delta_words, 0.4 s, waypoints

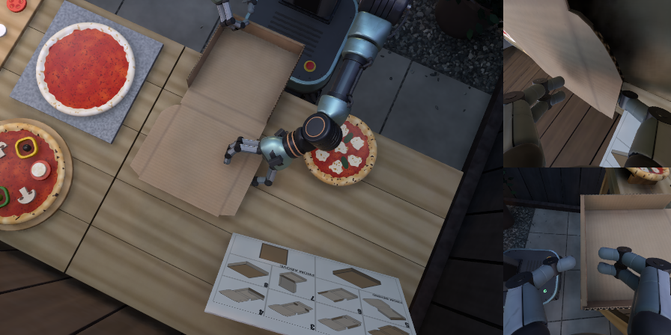R -10 1041 558, 61 66 -44, -42 -21 -88, 29, tips 0 -24 130, 12 22 130, -12 21 130. L -36 1042 162, -81 52 -27, 56 54 -63, 62, tips 0 40 139, 12 -39 140, -12 -39 140. Base. Camera 1086, 0 99 16, 100 0 0

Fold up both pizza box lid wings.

R right 1 up 13 away 2 tipaway 0 open 12t500494500i500506500m500507500 L right 0t500499500i500501500m500500500 B500500500
